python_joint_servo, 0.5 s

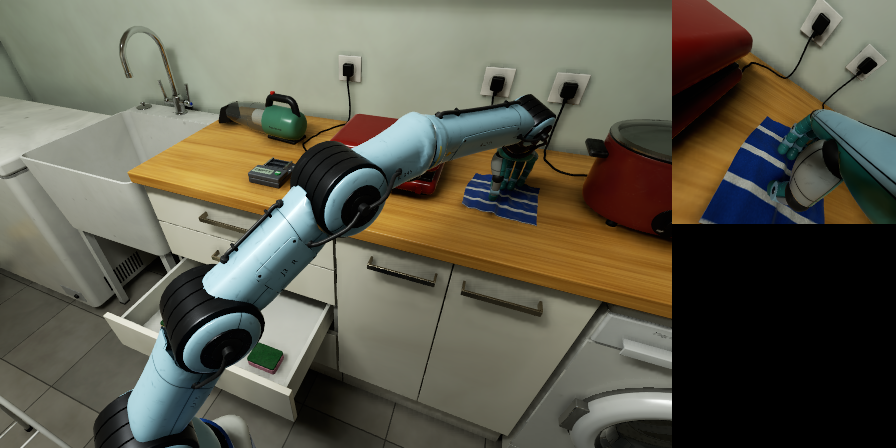R joints 79 38 11 48 21 52 -36, 491 -864 505, 0 0 -100, 62 -78 0, 43, tips 18 25 148, 25 86 149, 5 87 149, -15 87 145, -33 89 130. Camera -63 -197 1000, 73 -29 -62, -38 -92 -2
arm.servo_j([1.381, 0.655, 0.186, 0.836, 0.366, 0.908, -0.624])
arm.gripper.move(0.043)
arm.move_thumb(0.018, 0.025, 0.148)
arm.move_index(0.025, 0.086, 0.149)
arm.move_middle(0.005, 0.087, 0.149)
arm.move_ring(-0.015, 0.087, 0.145)
arm.move_little(-0.033, 0.089, 0.130)

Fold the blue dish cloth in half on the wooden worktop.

arm.servo_j([1.380, 0.654, 0.189, 0.839, 0.367, 0.903, -0.625])
arm.gripper.move(0.045)
arm.move_thumb(0.018, 0.024, 0.148)
